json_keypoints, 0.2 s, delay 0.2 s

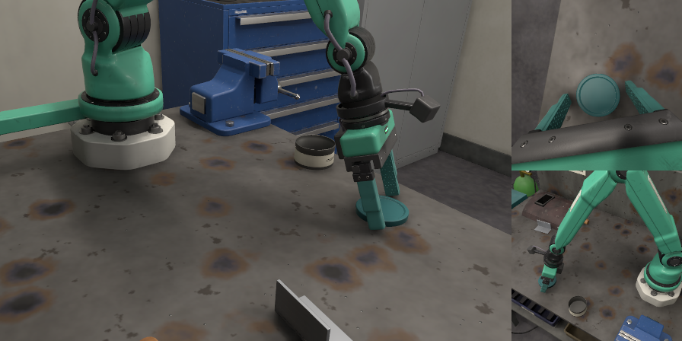R 407 201 16, 30 15 -94, 44 -90 0, 96. Camera 759 -332 359, -69 58 -44, 63 78 4
{"arm": {"points": [370.3, 183.0, 129.3, 381.1, 253.1, 16.4, 432.6, 149.1, 16.4]}}

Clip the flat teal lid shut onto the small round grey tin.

{"arm": {"points": [370.3, 182.9, 129.3, 388.0, 239.2, 16.4, 425.8, 163.0, 16.4]}}
